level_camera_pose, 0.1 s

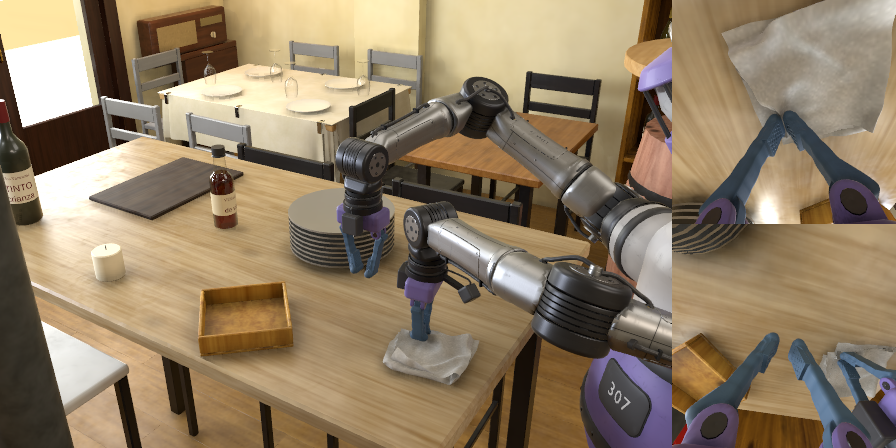R 34 624 1091, 0 100 0, 82 0 -57, 14. L 128 691 982, -5 100 4, -40 2 -92, 1. Camera 711, -1 44 90, 100 3 0
R508656523500600500582500443014 L532673495495600504460502408001

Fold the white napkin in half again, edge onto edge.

R509656522500600500577500436017 L533667491494599510460507409003
